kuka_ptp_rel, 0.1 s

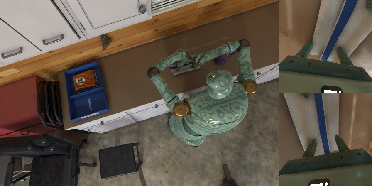R joints 111 25 -102 117 96 -93 28, 496 -53 33, 42 5 -90, 90 9 43, 60. L joints 115 22 -107 98 121 -90 17, 519 75 21, 11 2 -99, -99 -9 -11, 80. Torso joints 252. Base. Camera -65 461 1246, 33 1 -94, -28 -95 -11

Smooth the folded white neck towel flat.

L: PTP_REL {A1 -0.17, A2 -0.05, A3 0.01, A4 -0.35, A5 -0.08, A6 0.02, A7 -0.27}
